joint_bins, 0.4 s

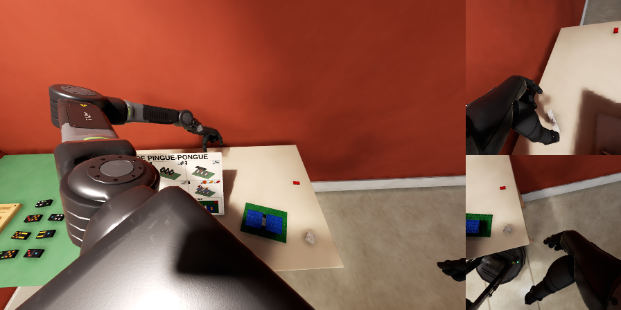R joints 67 79 -65 111 -80 84 -144, 332 -329 309, -57 29 -77, 82 8 -57, 96, tips 15 -12 123, 21 106 124, 4 106 125, -13 107 122, -28 104 102. L joints 59 84 -93 91 113 -25 -16, 381 455 124, -12 -24 -96, -99 13 9, 57, tips 15 3 124, 15 -96 125, 6 -44 74, -10 -40 66, -22 -39 59. Torso joints 396. Base. Head 40 52. Camera 47 48 721, 47 39 -79, 64 -77 0

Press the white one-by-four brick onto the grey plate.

128 128 128 128 128 128 128 255 128 128 128 128 128 128 128 128 128 128 128 128 128 128 128 98 110 135 99 178 141 71 153 128 128 128 128 128 128 128 128 128 128 128 128 128 128 128 128 128 128 128 128 128
